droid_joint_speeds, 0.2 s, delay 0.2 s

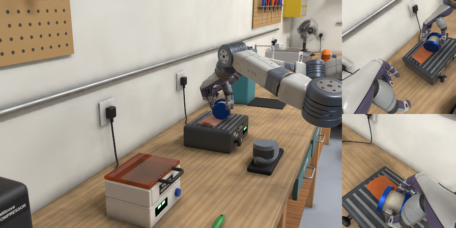R joints 70 11 -53 55 65 -66 23, 721 -4 148, -19 35 -92, 95 30 -9, 56, tips 16 3 125, 20 74 125, 3 74 125, -13 82 122, -27 71 109. L joints 77 51 -63 85 87 -68 13, 642 243 226, -9 -22 -97, -93 38 0, 40, tips 15 -9 125, 15 -85 126, 6 -43 74, -10 -40 66, -21 -39 60. Torso joints 747. Base. Camera 238 1414 555, 43 -86 -28, -89 -45 -1

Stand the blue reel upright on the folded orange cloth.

[0.17, -0.08, -0.28, 0.13, -0.36, -0.14, -0.05, 0.57, -0.008, 0.001, -0.001, 0.000, 0.000, 0.000, 0.000, 0.000, 0.000, 0.000, 0.000, 0.000, 0.000, 0.000, 0.000, 0.00, 0.00, 0.00, 0.01, 0.00, 0.00, 0.00, 0.59, 0.000, 0.000, 0.000, 0.000, 0.000, 0.000, 0.000, 0.000, 0.000, 0.000, 0.000, 0.000, 0.000, 0.000, 0.000, 0.000, 0.000, 0.000, 0.00]
